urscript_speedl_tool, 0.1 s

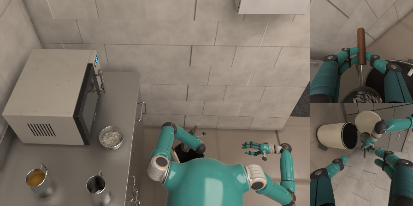R 550 1684 943, -87 43 24, -41 -90 11, 59, tips 0 -39 146, 12 38 147, -12 38 147. L 234 1821 1157, -9 55 83, 64 67 -37, 11, tips 0 16 146, 12 -13 146, -12 -11 145. Camera 2309, -2 78 62, 100 3 0

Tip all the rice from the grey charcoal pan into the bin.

speedl(in_tool([0.000, 0.000, 0.000, 0.00, 0.00, 0.00]), a=5) # right
rq_move(134) # right
set_thumb([0.000, 0.000, 0.000]) # right
set_index([0.000, 0.000, 0.000]) # right
set_middle([0.000, 0.000, 0.000]) # right
speedl(in_tool([0.008, 0.010, -0.008, 0.13, -0.01, 0.13]), a=5) # left
rq_move(255) # left
set_thumb([0.000, 0.000, 0.000]) # left
set_index([0.000, 0.000, 0.000]) # left
set_middle([0.000, 0.000, 0.000]) # left
